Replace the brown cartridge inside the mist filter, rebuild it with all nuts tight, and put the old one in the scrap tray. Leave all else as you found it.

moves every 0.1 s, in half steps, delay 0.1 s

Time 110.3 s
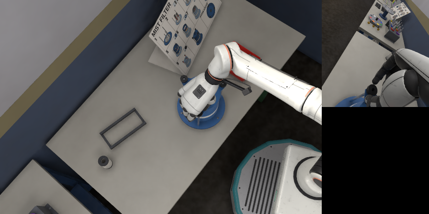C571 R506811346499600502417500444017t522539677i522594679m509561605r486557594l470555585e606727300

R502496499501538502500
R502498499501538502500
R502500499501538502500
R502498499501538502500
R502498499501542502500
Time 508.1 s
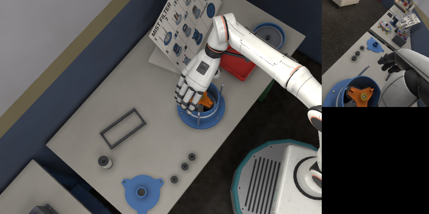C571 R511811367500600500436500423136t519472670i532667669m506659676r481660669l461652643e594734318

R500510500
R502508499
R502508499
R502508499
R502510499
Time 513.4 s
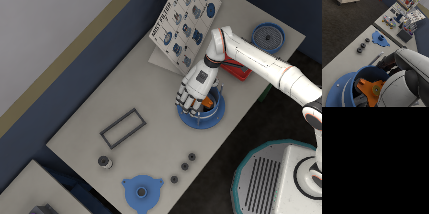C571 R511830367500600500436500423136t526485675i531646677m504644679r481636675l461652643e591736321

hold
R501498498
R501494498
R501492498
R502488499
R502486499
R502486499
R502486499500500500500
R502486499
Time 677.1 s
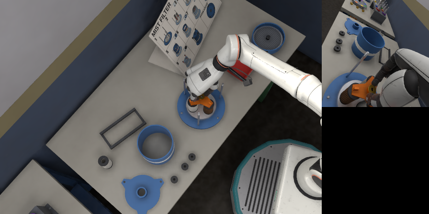C571 R509826368497600501413498451009t522545677i522587678m509563589r486560580l469560572e599731313

R502500501501464498500
R500498500501464498500
R501498498499462498500
R502500501499462498500
R500500500498462499500
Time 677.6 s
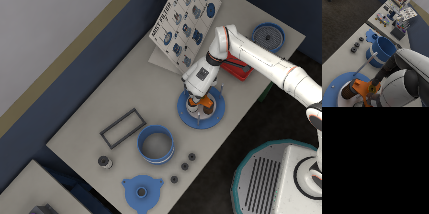C571 R510826369497600501436499424009t522545676i522588678m509563589r486560580l469560572e592736321

R501498498500464500500
R502500499501476498500
hold
R502498501499498498500
hold
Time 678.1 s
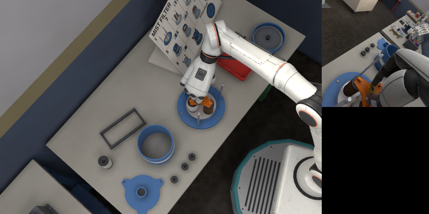C571 R510826369497600500451499413009t523545676i522588678m509563589r486560580l469560572e588739324

Rt499509498i502491497m500501500r499501499
R502498499
hold
hold
R502496499
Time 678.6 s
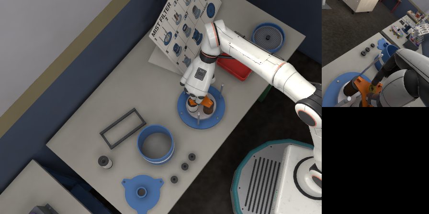C571 R510826369498600500451499413009t522546677i522588678m509564589r485561579l469560572e588739325

hold
R501496498
R501494498
R502494499
R502498499
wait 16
Rt500505498i500494498
Rt500501500i500499500
Rt500499500i500501500
Rt500499500i500502500
Rt500498500i500502500
Rt500497500i500502500
Ri500502500
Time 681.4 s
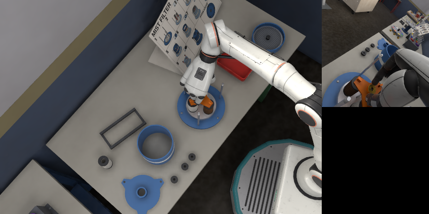C571 R510826369498600500451499413014t522543677i522591678m509564589r485561579l469560572e588739325

Rt500498500m500501504r500497504l500500503
Rm500498509r500497509l501497507
Ri499500500m500495509r500500507l502495506
Rm499498509r500499504l501497506
Rt499499500m499502505r500500503l500500504
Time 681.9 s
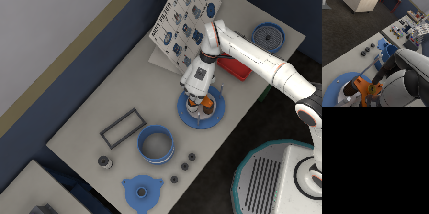C571 R510826369498600500451499413014t522541677i522593678m509560599r486559587l470556579e588739325

Rm499502505l500501504
Rr500500503l500500503
Rr500500503
Rm500500502r500500503
Rr500500502l501499501
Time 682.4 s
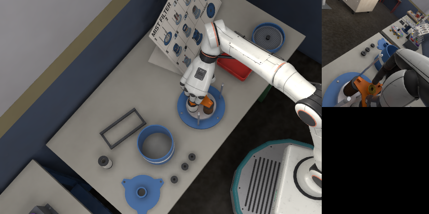C571 R510826369498600500451499413016t521540677i521593678m509562605r486558593l469556584e588739325

Rr500499502
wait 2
R501500498
R501502498
R502504499501500498500
R502506499
R503504497501500498500
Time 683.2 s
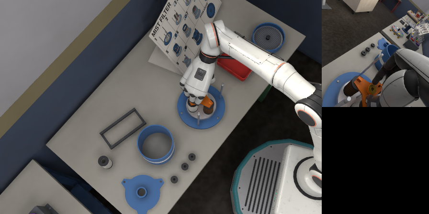C571 R510827369499600500451499413016t521540677i521593678m509562605r486557594l470555585e587739325

hold
hold
Rt500502500i500498500
Rt500505500i500494500
Rt500505500
Rt500505500i500494500
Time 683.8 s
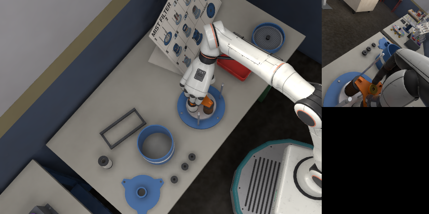C571 R510828368499600500451500413011t521543677i522589678m509562605r486557594l470555585e587739325

Rt500501499i500497499
Rt501505498i501494498m500500499r500500498l500501498
Rt501508498i502490497m500500495r500500496l501500496
Rt501510498i502489497r500500496l501501496
Rm500500495r500500496l501501496
Rm500500496r500500496l501501496
